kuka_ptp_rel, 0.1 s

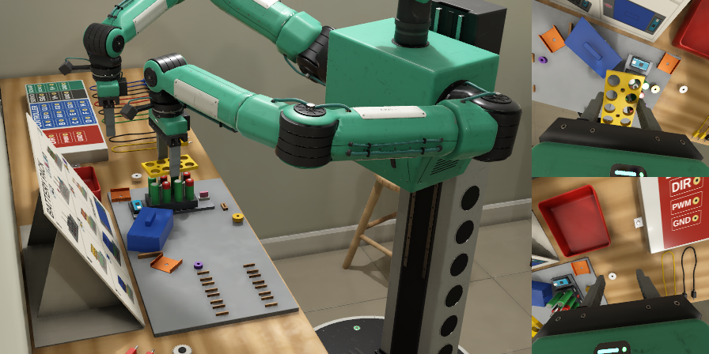R joints -39 118 32 101 109 -76 48, 548 -466 985, 0 0 -100, -38 -92 0, 58. L joints 96 -11 -88 70 -85 92 -107, 534 -213 986, 0 -1 -100, -16 -99 1, 60. Torso joints 578. Camera 1294 1138 1767, -53 -71 -46, -81 59 3

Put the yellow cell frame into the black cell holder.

L: PTP_REL {A1 0.01, A2 -0.95, A3 -0.05, A4 -0.41, A5 -0.19, A6 -0.08, A7 -1.72}
L: GRIP(54.6)
